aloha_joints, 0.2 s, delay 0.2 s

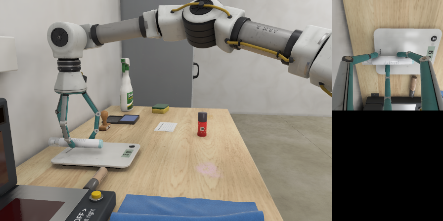R joints -53 131 24 42 -46 81 26, 638 -582 51, 0 0 -100, -67 74 0, 50, tips 0 -39 200, 35 19 200, -14 8 199. Torso joints 280. Base. Camera 526 181 314, -19 -95 -23, -98 20 1
[-0.918, 2.295, 0.420, 0.742, -0.809, 1.408, 0.451, 0.29, 0.000, -0.039, 0.200, 0.035, 0.019, 0.200, -0.014, 0.008, 0.199, 0.280, 0.000, 0.000, 0.000]

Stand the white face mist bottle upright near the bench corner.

[-0.881, 2.317, 0.410, 0.706, -0.800, 1.467, 0.438, 0.20, 0.000, -0.040, 0.200, 0.033, 0.020, 0.200, -0.009, 0.005, 0.198, 0.280, 0.000, 0.000, 0.000]
